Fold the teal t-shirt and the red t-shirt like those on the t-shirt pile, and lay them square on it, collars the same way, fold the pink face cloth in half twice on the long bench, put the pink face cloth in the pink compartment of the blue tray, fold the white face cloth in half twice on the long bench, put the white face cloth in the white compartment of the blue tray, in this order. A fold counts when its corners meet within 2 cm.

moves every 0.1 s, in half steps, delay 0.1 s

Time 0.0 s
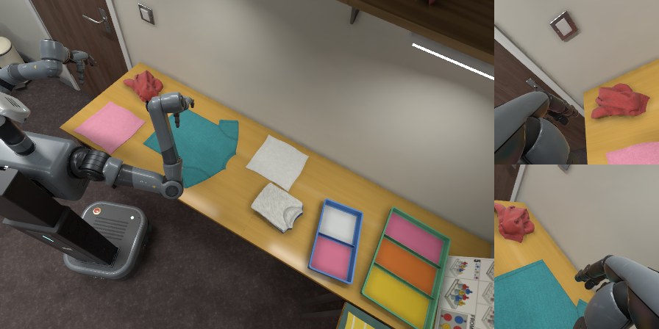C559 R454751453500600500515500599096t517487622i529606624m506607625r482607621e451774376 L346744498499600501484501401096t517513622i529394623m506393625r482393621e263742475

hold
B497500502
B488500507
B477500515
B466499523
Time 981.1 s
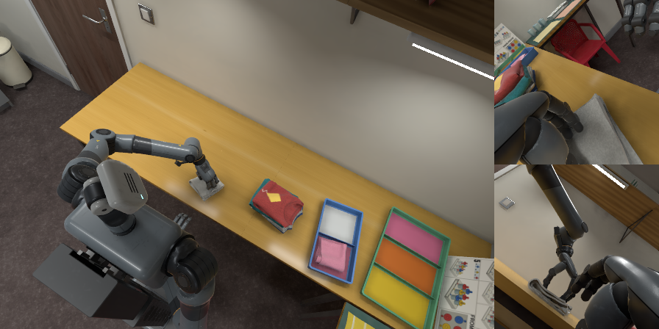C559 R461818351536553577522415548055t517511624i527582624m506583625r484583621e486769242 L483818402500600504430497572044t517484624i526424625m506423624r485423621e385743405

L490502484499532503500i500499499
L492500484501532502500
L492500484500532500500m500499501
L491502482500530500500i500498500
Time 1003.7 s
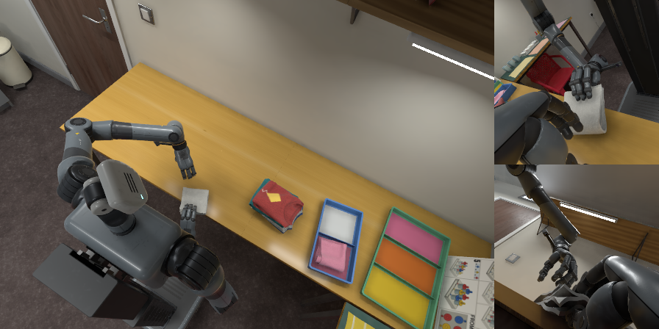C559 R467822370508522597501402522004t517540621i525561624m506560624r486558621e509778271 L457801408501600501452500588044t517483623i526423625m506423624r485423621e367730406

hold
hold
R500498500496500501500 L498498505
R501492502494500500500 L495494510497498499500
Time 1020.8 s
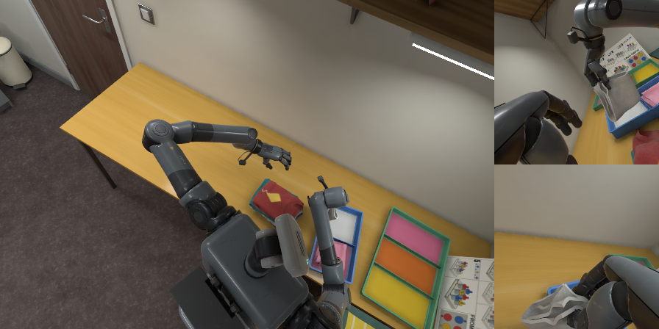C559 R619772367483598510592512536002t515539622i524558624m506559624r487553621e609763272 L565765401547588493413547515059t517491623i527416625m506415624r484415621e449695382

R503524514504526516500t507534482e507492506
R504524511506524515500e499498504
R503524509505522513500e499498504
R503524508502516512500e503496501
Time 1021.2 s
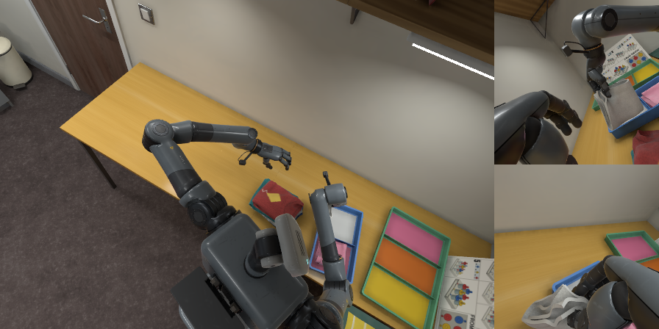C559 R619777370474595517596523518002t514539622i524557624m506559624r487554621e610762274 L565765401547588493413547515059t517491623i527416625m506415624r484415621e449695382

R502524506501510508500e506496498
R503526503500506506500e501500497
R503526501499504504500e497504497
R503526501498502505500
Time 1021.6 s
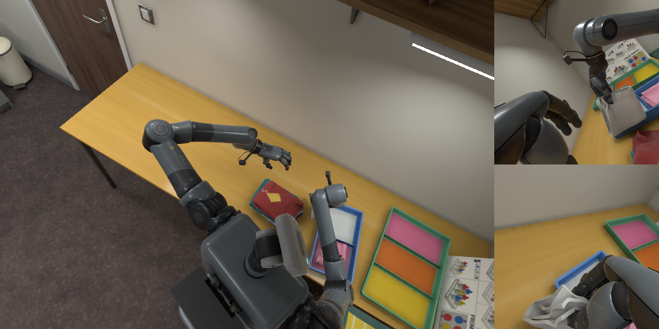C559 R620783372469593520595529509002t514539622i524557624m506559624r487554621e611762274 L565765401547588493413547515059t517491623i527416625m506415624r484415621e449695382

R503526501
R504526499497500503500r500498500
R503526497
R504524499497500503500
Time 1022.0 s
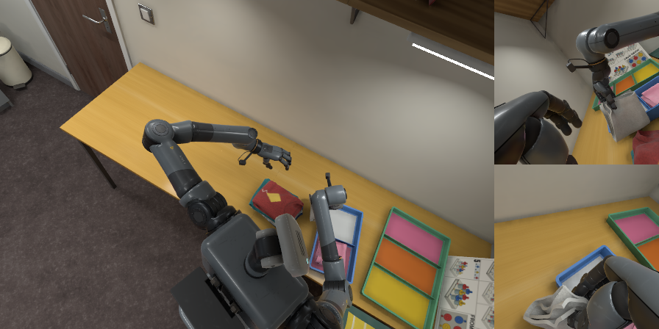C559 R620789372467592519594532508002t514539622i524557624m506559624r487554622e610762273 L565765401547588493413547515059t517491623i527416625m506415624r484415621e449694382

R506524500r500499499
R512524498499500504500
R516524496500500506500
R523522494498502507500
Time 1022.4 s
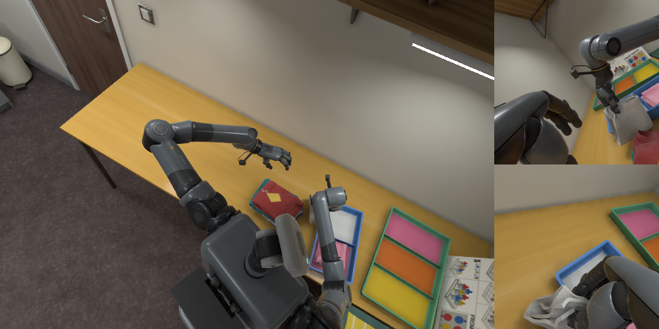C559 R622794372465592517594535508002t514539622i524557624m506559624r487553621e609763273 L565765401547588493413547515059t517491623i527416625m506415624r484415621e449694382

R526520490498502507500
R528518490501500508500
R526516490500500506500
R522512490499500504500
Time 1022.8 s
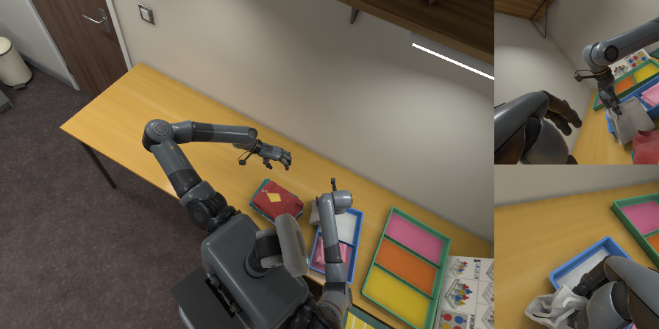C559 R627798370460590517592540507002t514539622i524557624m506559624r487553621e610763271 L565765401547588493413547515059t517491623i527416625m506415624r484415621e449694382

R514508493
R508504497501500502500
R502502499
hold
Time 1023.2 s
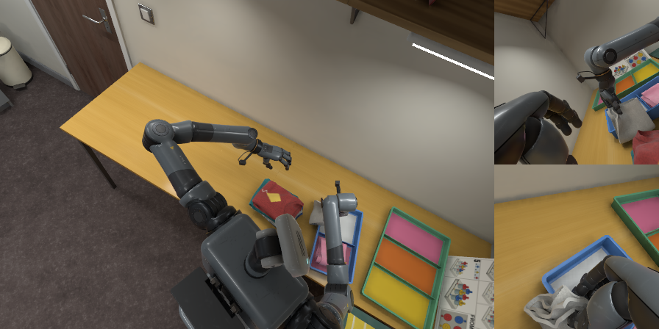C559 R630801369458589517591542507002t514539622i524557624m506559624r487553621e611763270 L565765401547588493413547515059t517491623i527416625m506415624r484415621e449694382

hold
hold
R504500499499500503500
R506502498
R512506498499502503500
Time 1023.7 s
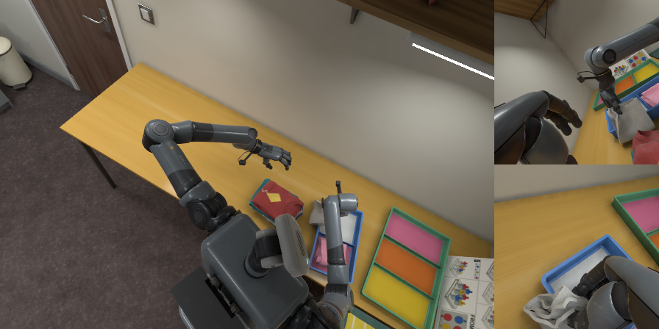C559 R631801368457589517590543507002t514539622i524557624m506559624r487553621e611763270 L565765401547588493413547515059t517491623i527416625m506415624r484415621e449694382

R518510496499502504500
R521512494498502505500
R523514492498502505500
R523516492498500505500
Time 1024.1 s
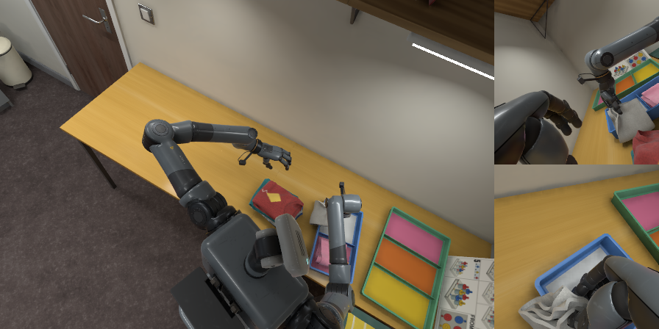C559 R634803368454588516589545506002t514539622i524557624m506559624r487553621e612762270 L565765401547588493413547515059t517491623i527416625m506415624r484415621e449694382

R525516493498500505500
R523512494497502503500
R521512494
R517512494498502501500
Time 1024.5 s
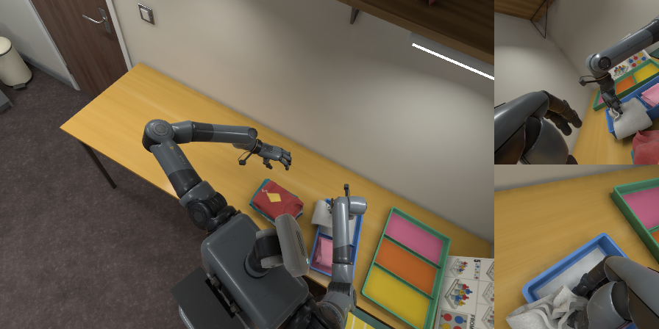C559 R639806366452586515588548504002t514539622i524557624m506559624r487553621e613761271 L565765401547588493413547515059t517491623i527416625m506415624r484415621e449694382

R514510493498504501500
R514510493
R514510493497502499500
R513510495497502499500
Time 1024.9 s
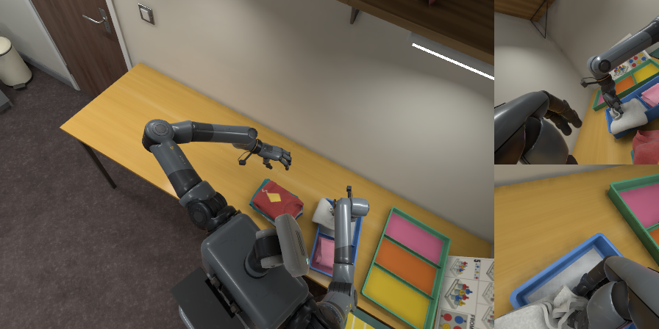C559 R642809365452586514588548502002t514539622i524557624m506559624r487553621e613761271 L565765401547588493413547515059t517491623i527416625m506415624r484415621e449694382

R511512496498504501500
R509510495498504501500
R505504496e508496499
R504502499
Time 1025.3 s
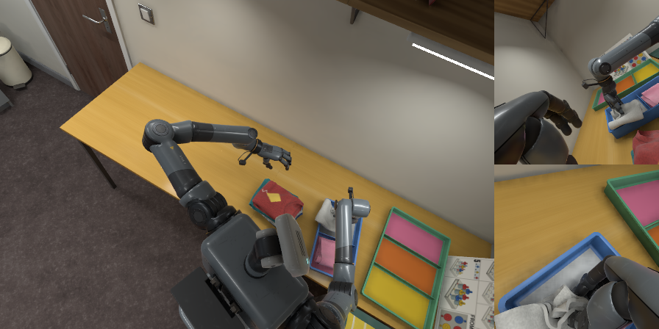C559 R645811364452587514588548499002t514539622i524557624m506559624r487553621e614760271 L565765401547588493413547515059t517491623i527416625m506415624r484415621e449694382

hold
hold
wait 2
R502502499498498501500
R506502498497498499500
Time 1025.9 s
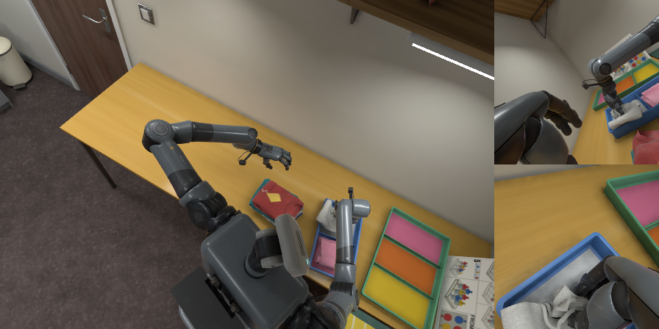C559 R645811364452587514588548499002t514539622i524557624m506559624r487553621e615760271 L565765401547588493413547515059t517491623i527416625m506415624r484415621e449695382

R511504500499496496500
R513506500499494496500
R515506499498494494500
R516506498498494494500
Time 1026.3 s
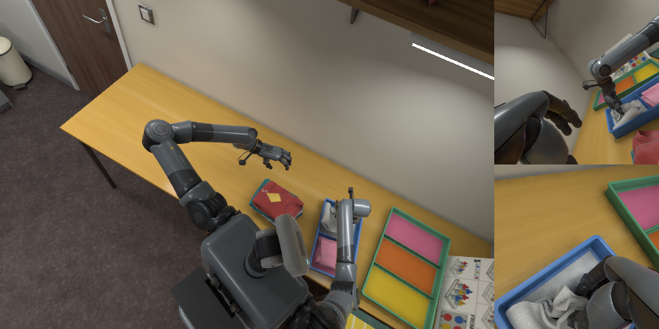C559 R647812364454588511589547502002t514539622i524557624m506559624r487553621e615759272 L565765401547588493413547515059t517491623i527416625m506415624r484415621e449695382

R516508498498492494500
R514508497498494494500
R512506498498496494500
R510504498497496492500
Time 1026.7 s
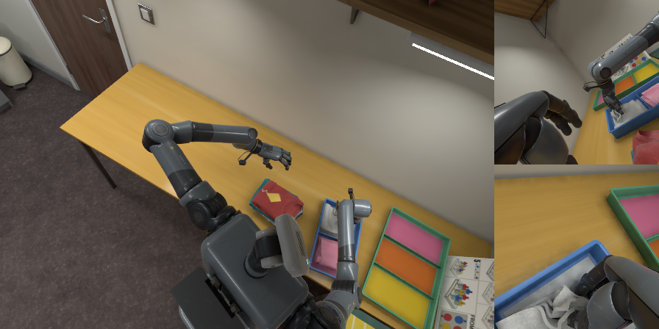C559 R650814363457590508590543505002t514539622i524557624m506559624r487553621e616758272 L565765401547588493413547515059t517491623i527416625m506415624r484415621e449695382

R510506498497496492500
R510506498497496492500
R510506498497496492500
R508504497497496492500
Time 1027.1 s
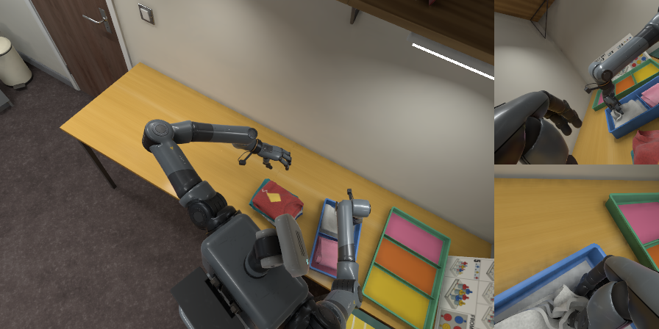C559 R653815363462592505592538507002t514539622i524557624m506559624r487553621e616757273 L565765401547588493413547515059t517491623i527416625m506415624r484415621e449695382

R506504498498498494500
R506504498498498494500
hold
R502502499499500496500
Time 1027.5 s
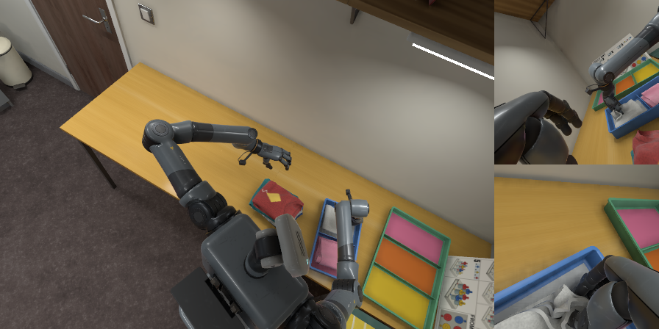C559 R654816362466594502594534509002t514539622i524557624m506559624r487553621e617757273 L565765401547588493413547515059t517491623i527416625m506415624r484415621e449695382

R502500499499500498500
R500500500
hold
hold
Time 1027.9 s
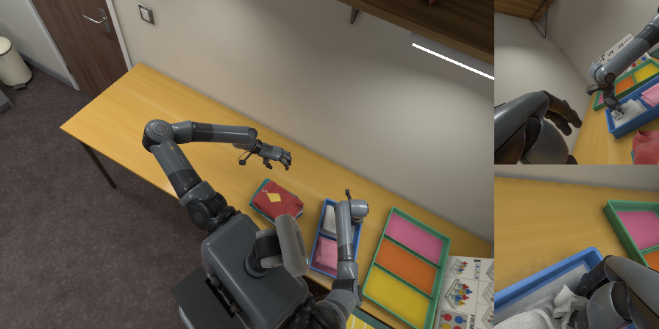C559 R655816362467594502594532509002t514540622i524557624m506559624r487553621e617757273 L565765401547588493413547515059t517491623i527416625m506415624r484415621e449695382

R502500499499502498500t506528487i499482493m500490496
R502498499500506494500t506525490i499484494m500491497
R502498499500510487500t505518493i499488495m500493497r500500499
R504498499499512485500t503506498i500496498m500497498r500504500
R504498499498514484500t502495500i500502499m500501499r499507500
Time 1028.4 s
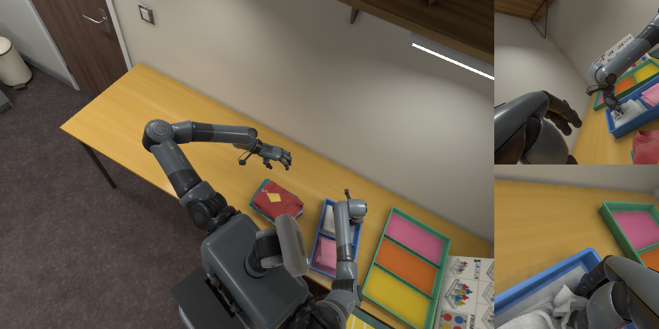C559 R655816362472596503596528505003t514539623i524558625m506560625r487554621e616758273 L565765401547588493413547515059t517491623i527416625m506415624r484415621e449695382

R503498497498516482500t502495501i500501500m500500499
R503498497495516481500t503492501i500505500m500503500r499508500
R503498497495516481500i500503500m500502500r500504500
R502498499492516479500t502491500i501507500m500506500r500505500
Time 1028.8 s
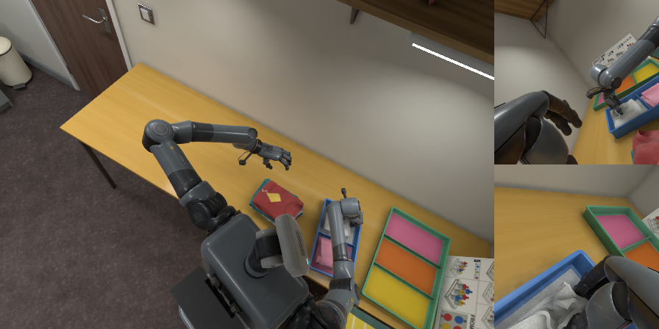C559 R657816362485599503599515494013t516532624i525562625m506562625r486562621e615758274 L565765401547588493413547515059t517491623i527416625m506415624r484415621e449695382

R501496497492516479500t501495500i500502500m500502500r500501500
R501496497494514477500t500494500i500504500m500505500r500504500
R499496498495512476500t499499500i500501500m500502500
R499496498495512476500t499498500i500504500m500504500r500505500
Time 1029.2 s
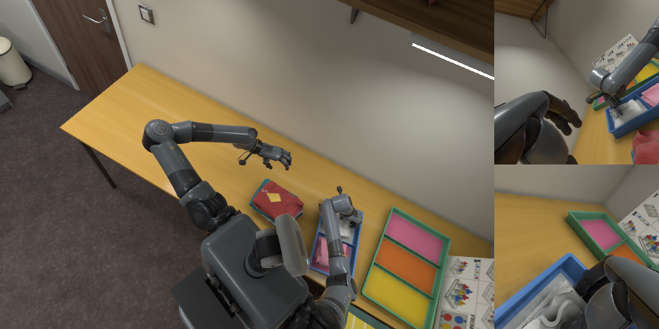C559 R658815361501600499598499482025t518525624i525567625m506566625r486566621e612758278 L565765401547588493413547515059t517491623i527416625m506415624r484415621e449695382

R499494498494510479500t499500500i500502500r500503500
R501494497494508479500t500497500i500504500m500504500r500504500
R500496500494506477500t500499500i500501500m500502500r500501500
R500496500494506479500t500496500i500504500m500504500r500504500
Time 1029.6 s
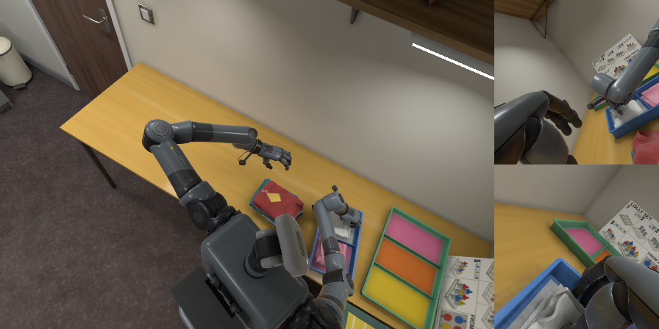C559 R658814360517598495595482475031t517523624i526570625m506571625r485571621e610758281 L565765401547588493413547515059t517491623i527416625m506415624r484415621e449695382

R500496500494504483500t500499500i500502500m500501500r500501500
R500494500494504485500t500495500i500505500m500505500r500505500
R503490497497504486500t500499500i500501500m500501500r500501500
R503488497497502491500t500495500i500505500m500505500r500505500
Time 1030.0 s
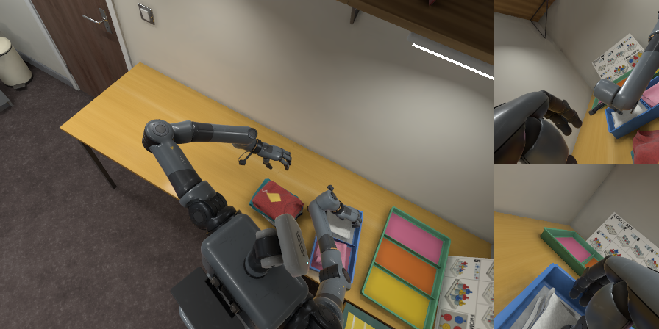C559 R659813360531595490591468473038t517520624i526574625m506574625r485574621e607758284 L565765401547588493413547515059t517491623i527416625m506415624r484415621e449695382

R506488498498502494500t500499500i500501500m500501500r500501500
R508488499t500495500i500505500m500505500r500505500
R510486498501500504500t500498500i500501500m500501500r500501500
R512486498503500509500t500495500i500504500m500504500r500505500
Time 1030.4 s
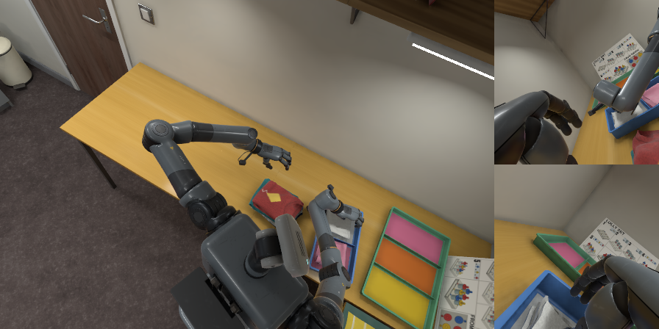C559 R660810360535593488588463472045t517516624i526577625m506578625r485578621e607757285 L565765401547588493413547515059t517491623i527416625m506415624r484415621e449695382

R513486495505500513500t500498500i500501500m500501500r500501500
R515486494504500516500t500496500i500504500m500504500r500504500e522492485
R514484493504500516500t500498500i500502500m500502500r500502500e522492485
R516480490506500517500t500497500i500503500m500503500r500503500e519496482
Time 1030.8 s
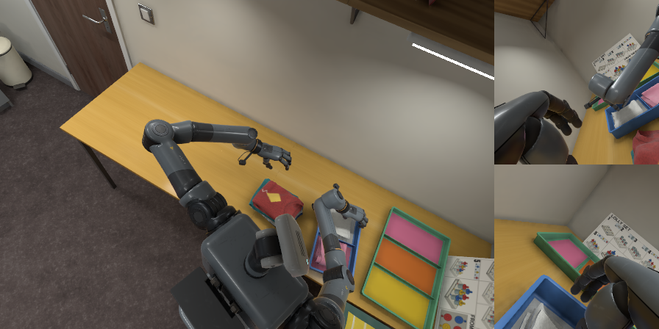C559 R662807359527596491591472471052t517512624i527581625m506581625r484581621e611756283 L565765401547588493413547515059t517491623i527416625m506415624r484415621e449695382

R514480486508502521500i500502500e518496480
R515476484508504523500r500502500
R515474482509506524500t500499500i500502500m500502500
R513474483509506524500t500499500
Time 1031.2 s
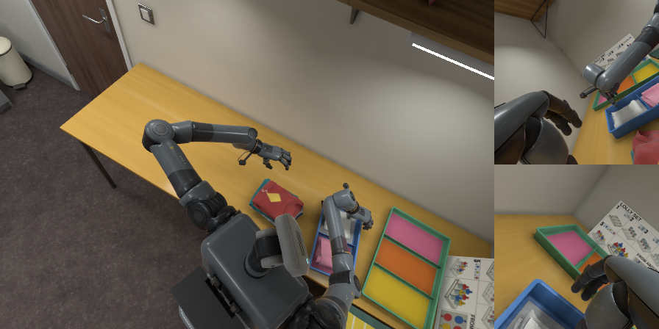C559 R665803357512599495594487469057t517510624i527584625m506584625r484584621e615755278 L565765401547588493413547515059t517491623i527416625m506415624r484415621e449695382

R513478483506506523500
R508482486504506518500
R505486492504504511500
R502494495
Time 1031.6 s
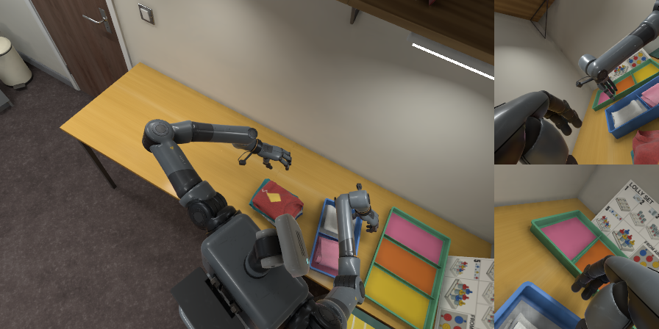C559 R667798354496600501593504464059t517509624i527585625m506585625r484585621e618754276 L565765401547588493413547515059t517491623i527416625m506415624r484415621e449695382

R501498497501500502500
hold
hold
R498500494500494500500t500498500i500501500m500501500r500502500
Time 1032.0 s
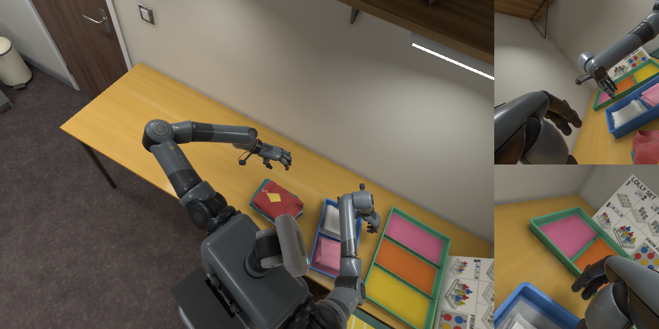C559 R667797353493600502593507464059t517509624i527585625m506585625r484585621e618754275 L565765401547588493413547515059t517491623i527416625m506415624r484415621e449695382

R496498489500486500500t500497500i500502500m500502500r500503500
R494496485500480500500
R494494485499476498500t500497500i500503500m500503500r500503500
R492494484499474498500
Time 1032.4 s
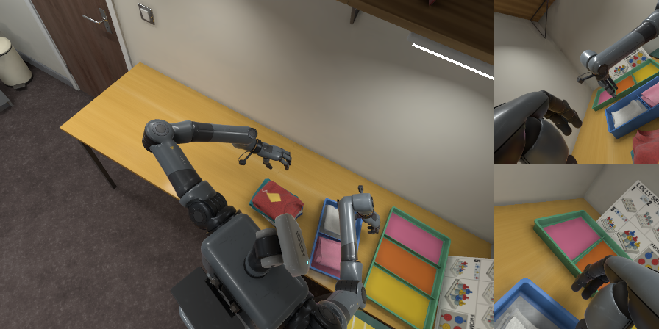C559 R667797351493600501596507472063t516507624i527586625m506587625r484587621e619756271 L565765401547588493413547515059t517491623i527416625m506415624r484415621e449695382

R494494483500472500500t500497500i500503500m500503500r500503500
R492494479500470500500t500497500i500503500m500503500
R493494475500470500500t500496500i500504500m500504500r500503500
R492494473500468500500r500503500e514500444
